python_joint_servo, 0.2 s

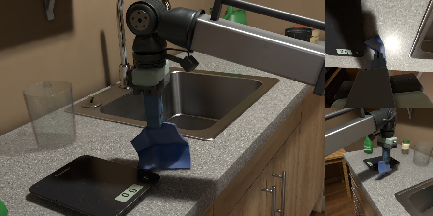R joints 33 105 162 212 0 -105 -3, 759 -456 1014, 0 0 -100, -50 -87 0, 2. Camera 892 342 1353, -17 -92 -36, -98 21 -7
arm.servo_j([0.572, 1.840, 0.162, 0.212, 0.002, -1.838, -0.047])
arm.gripper.move(0.002)

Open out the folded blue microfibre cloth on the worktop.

arm.servo_j([0.601, 1.815, 0.160, 0.210, 0.001, -1.812, -0.075])
arm.gripper.move(0.000)
